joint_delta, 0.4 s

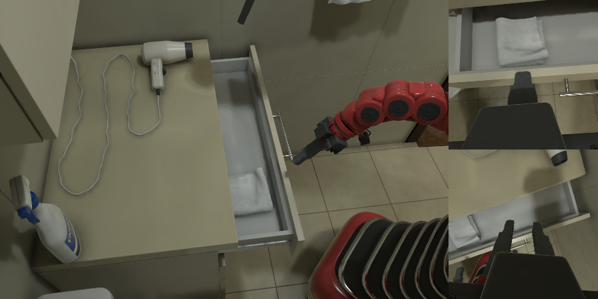R joints 18 28 -27 9 -11 -35 10, 711 57 415, 29 11 -95, 36 -93 0, 26. L joints -28 -4 -29 34 -79 -24 35, 435 175 159, 42 41 -81, 71 -70 1, 0. Torso joints 746. Camera 249 730 992, 35 -45 -82, -79 -61 0

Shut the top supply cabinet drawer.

R501500500500500500500500 L449492513500490498562501
